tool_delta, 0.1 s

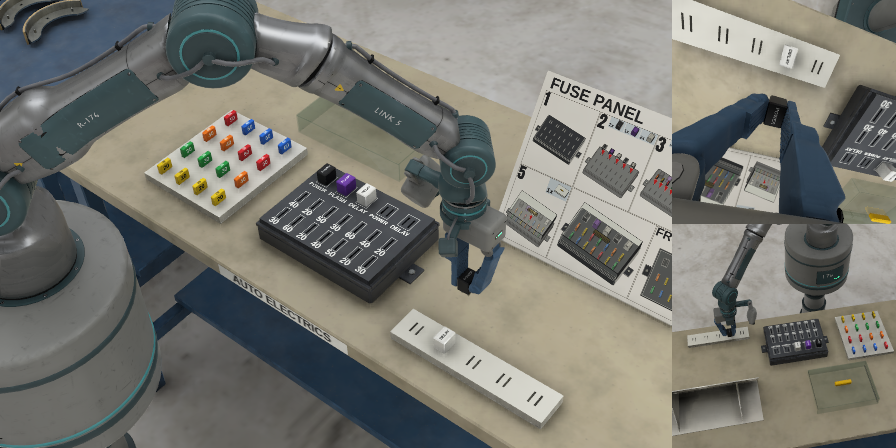R 104 1105 999, -1 100 -1, -76 0 65, 21. Base. Camera 1221, -6 70 71, 100 8 0

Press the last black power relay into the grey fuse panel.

R478553499498500500479 B500500500
